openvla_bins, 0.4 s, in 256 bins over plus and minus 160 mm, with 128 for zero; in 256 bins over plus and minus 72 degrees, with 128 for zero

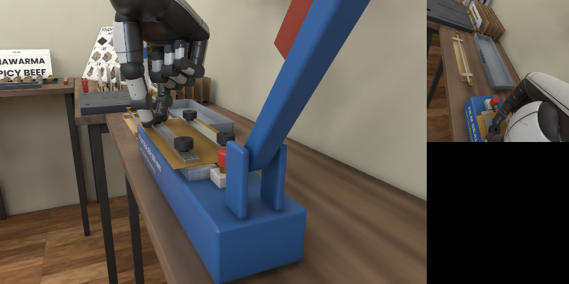R -89 -47 495, 1 95 30, 36 -28 89, 6, tips 23 48 176, 22 86 178, 9 64 89, -14 61 80, -31 59 72. Base. Camera 205, 0 -95 -31

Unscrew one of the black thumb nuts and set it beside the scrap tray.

128 129 128 128 108 122 0 129 128 127 128 128 128 128 128 128 128 128 128 128 128 128 128 128 128
